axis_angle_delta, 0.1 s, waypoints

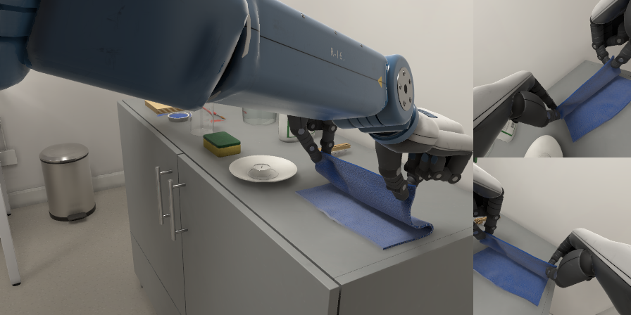R 686 -514 90, 25 19 -95, 96 8 26, 0, tips 21 60 174, 23 82 176, 9 64 89, -14 61 80, -31 59 72. L 678 -304 88, 27 -4 -96, -96 10 -27, 0, tips 22 -56 178, 24 -76 179, 9 -64 89, -14 -60 79, -31 -60 72. Camera 133 -970 412, 44 82 -37, 88 -47 0

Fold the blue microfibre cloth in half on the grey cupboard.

right position: 3.8 -0.1 2.7; rotation: 0.06 1.00 0.03 7.8; gripper: 0.1; thumb: 0.1 0.6 -0.2; index: 0.1 -0.6 -0.2; middle: 0.0 0.0 0.0; ring: 0.0 0.0 0.0; little: 0.0 0.0 0.1
left position: 3.9 0.0 2.8; rotation: 0.00 1.00 -0.02 7.8; thumb: 0.0 -1.9 -0.6; index: 0.2 1.8 -0.6; middle: 0.0 0.1 0.1; ring: 0.0 0.0 0.0; little: 0.1 0.0 0.0
